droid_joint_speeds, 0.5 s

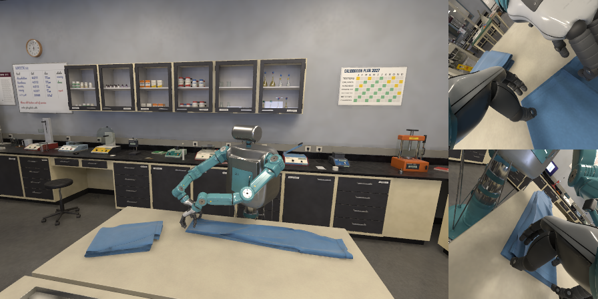R joints 56 33 -63 70 -79 83 84, 437 -165 34, -5 8 -100, -51 85 9, 44, tips 15 18 124, 21 76 125, 4 76 125. L joints 55 -7 -55 52 41 -57 -10, 542 -91 34, -3 5 -100, -59 81 6, 44, tips 15 -17 124, 21 -76 125, 4 -76 125. Torso joints 339. Base. Camera 1293 959 778, -70 -69 -18, -70 71 1

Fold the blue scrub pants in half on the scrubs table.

[-0.03, -0.06, -0.02, -0.13, -0.02, -0.03, -0.11, 0.54, 0.000, 0.000, 0.000, 0.000, 0.000, 0.000, 0.000, 0.000, 0.000, 0.04, -0.03, -0.15, -0.20, 0.13, 0.18, -0.02, 0.54, 0.000, 0.000, 0.000, 0.000, 0.000, 0.000, 0.000, 0.000, 0.000, 0.000, 0.000, 0.000, 0.000]
